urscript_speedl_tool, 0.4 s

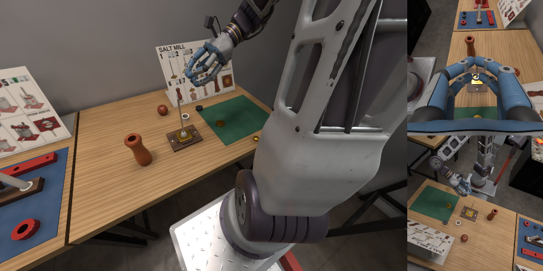R -33 208 426, -72 58 -39, -48 0 88, 0, tips 18 -7 146, 18 6 146, -18 13 147, -18 -12 147. Camera 483, 0 76 65, 100 0 0

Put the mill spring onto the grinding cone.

speedl(in_tool([0.055, 0.009, 0.102, 0.00, 0.00, 0.00]), a=5)
rq_move(255)
set_thumb([0.000, 0.000, 0.000])
set_index([0.000, 0.000, 0.000])
set_middle([0.000, 0.000, 0.000])
set_ring([0.000, 0.000, 0.000])
